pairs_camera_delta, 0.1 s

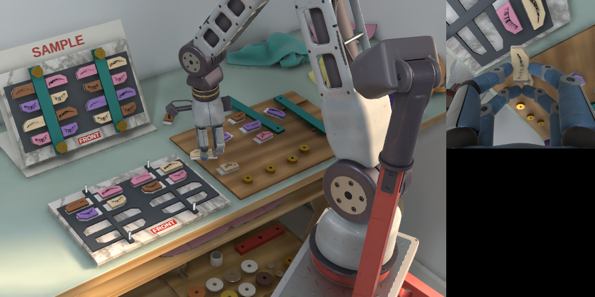R -28 2 1640, 6 79 61, -17 -59 79, 19, tips 19 -17 146, 18 18 146, -18 9 143, -18 -6 143. Base. Camera 1051, 5 -81 -59

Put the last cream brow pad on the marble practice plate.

position x=-50 y=+25 z=-37 rotation rx=-0.2 ry=-5.2 rz=-3.1 grip=-15 thumb thumb_x=+0 thumb_y=+8 thumb_z=-3 index index_x=+0 index_y=-12 index_z=-4 middle middle_x=+0 middle_y=-1 middle_z=+0 ring ring_x=+0 ring_y=+1 ring_z=+0 | base forward=+0 left=+0 turn_left=+0.0
